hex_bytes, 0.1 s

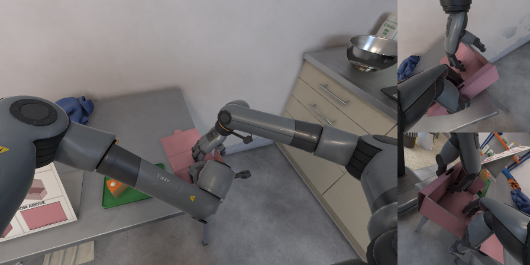R 47 601 435, 9 99 11, -93 12 -35, 80, tips 17 -1 124, 28 95 125, 6 95 125, -17 95 122. L 21 591 316, 3 100 -6, 39 -7 -92, 15, tips 17 -30 122, 25 -61 124, 6 -63 124, -14 -65 121. Base. Camera 1425, 0 73 69, 100 0 0

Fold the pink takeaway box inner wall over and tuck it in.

8008008008008008001378008008007FD8107FB8008008008008008007FE80581A8127F8800FFF7FE7F07FD7FF8197FF8008127FE800800800800800800
